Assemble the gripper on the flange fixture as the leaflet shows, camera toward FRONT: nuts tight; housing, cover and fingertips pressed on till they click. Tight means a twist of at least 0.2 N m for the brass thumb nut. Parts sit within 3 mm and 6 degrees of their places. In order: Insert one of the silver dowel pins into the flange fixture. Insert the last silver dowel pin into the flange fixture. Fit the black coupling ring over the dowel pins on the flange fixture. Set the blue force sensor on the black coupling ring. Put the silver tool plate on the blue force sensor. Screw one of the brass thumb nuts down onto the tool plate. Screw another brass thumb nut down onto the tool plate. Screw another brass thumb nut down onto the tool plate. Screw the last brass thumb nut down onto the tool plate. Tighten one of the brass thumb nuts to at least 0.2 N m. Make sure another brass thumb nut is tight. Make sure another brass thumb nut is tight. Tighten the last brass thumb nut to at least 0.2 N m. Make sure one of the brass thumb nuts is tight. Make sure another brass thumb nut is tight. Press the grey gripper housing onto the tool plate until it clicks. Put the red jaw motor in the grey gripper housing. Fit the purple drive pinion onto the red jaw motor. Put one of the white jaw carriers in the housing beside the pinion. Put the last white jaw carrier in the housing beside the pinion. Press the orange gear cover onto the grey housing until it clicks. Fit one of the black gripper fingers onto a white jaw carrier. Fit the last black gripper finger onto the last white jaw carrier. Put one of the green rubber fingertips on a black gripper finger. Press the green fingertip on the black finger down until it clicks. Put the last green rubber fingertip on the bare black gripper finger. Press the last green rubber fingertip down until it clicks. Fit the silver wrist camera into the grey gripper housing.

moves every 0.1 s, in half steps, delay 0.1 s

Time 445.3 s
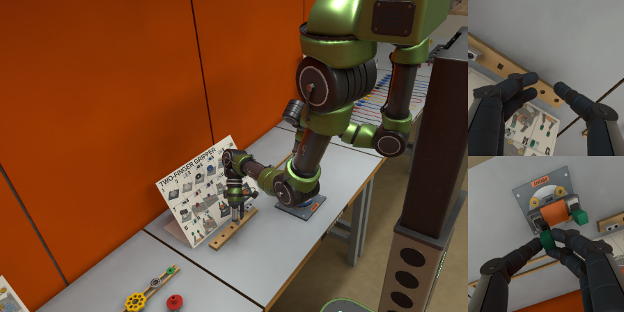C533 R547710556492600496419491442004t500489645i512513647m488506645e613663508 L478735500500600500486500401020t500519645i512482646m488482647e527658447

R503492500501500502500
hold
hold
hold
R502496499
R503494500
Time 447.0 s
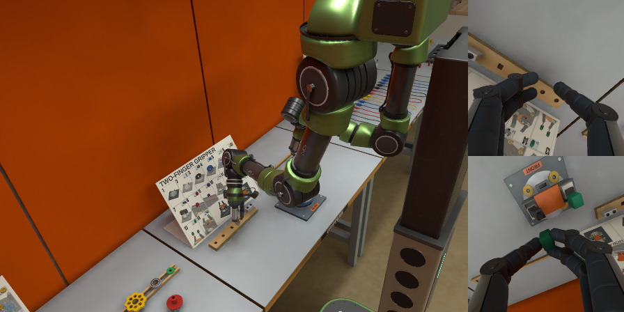C533 R540709562481598503415485450005t500488645i512513647m488507646e611663509 L478735500500600500486500401020t500519645i512482646m488482647e527658447

R418500557507568548500
R423500551497588551500
R432500543487602554500
R448500531477612549500
R463500521469616545500
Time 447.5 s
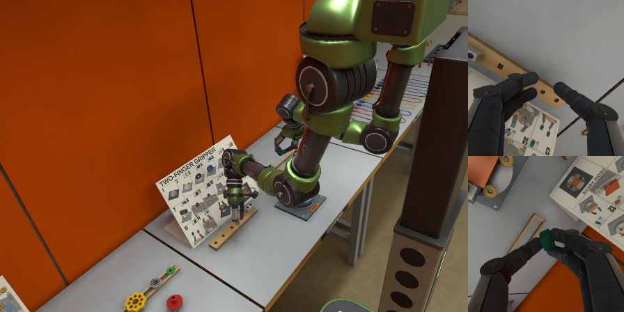C533 R524709572457587521411455504005t500488645i512513647m488508646e604662513 L478735500500600500486500401020t500519645i512482646m488482647e527658447

R481502508460616537500
R492502499454618532500
R503500490449618525500i500490496m500499500
R512498483445620521500
R524498476443620515500
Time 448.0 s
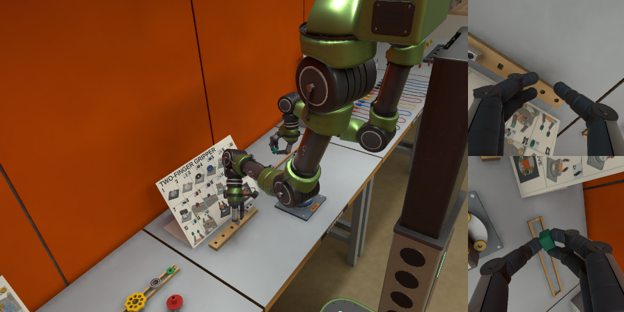C533 R522709573460586531457453577005t500488645i512513646m488507646e604662515 L478735500500600500486500401020t500519645i512482646m488482647e527658447

R536496469441620509500
R551496462442620500500
R565496454443620492500
R579498445446618484500
R588500438453616479500
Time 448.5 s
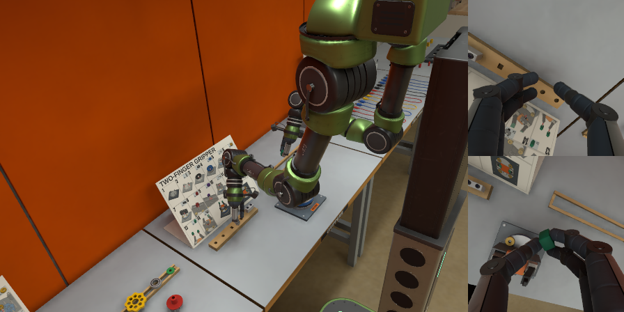C533 R532709566482596519533487593005t500488645i512513646m488507646e610663511 L478735500500600500486500401020t500519645i512482646m488482647e527658447

R583502440464608477500
R569502448475596479500
R549502462485576484500
R532502472490554487500
R518502484497532492500
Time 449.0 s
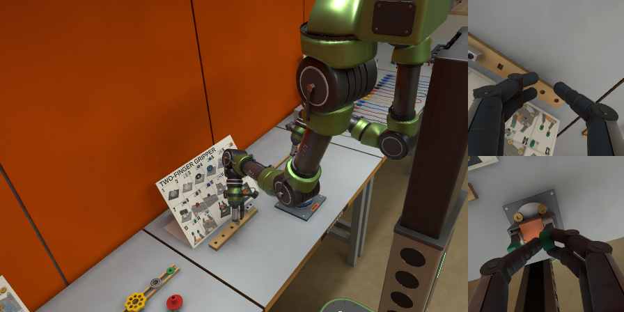C533 R546710556503600505581494558005t500488645i512513646m488507646e619662502 L478735500500600500486500401020t500519645i512482646m488482647e527658447

R508500491
hold
hold
hold
R502500496493500498500
R501502494488502497500
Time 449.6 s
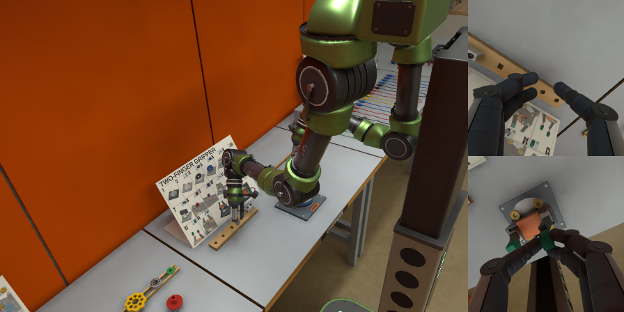C533 R547710555505600505585493552005t500488645i512513646m488507646e619662501 L478735500500600500486500401020t500519645i512482646m488482647e527658447

R501508494488502497500
R500514497
R500518497
R500520497
R502516496
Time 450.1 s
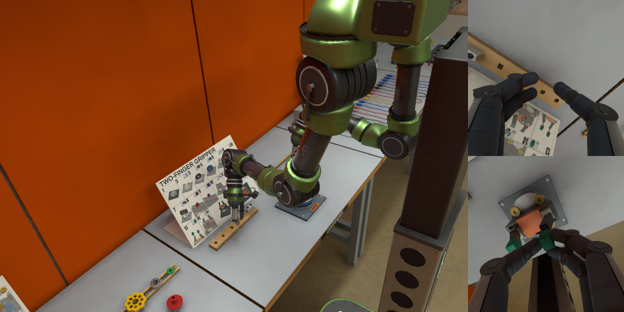C533 R547712555507600499585495552005t500488645i512513646m488507646e618663502 L478735500500600500486500401020t500519645i512482646m488482647e527658447

R503514498
R502510499
R502510499
R502510499
R502508499
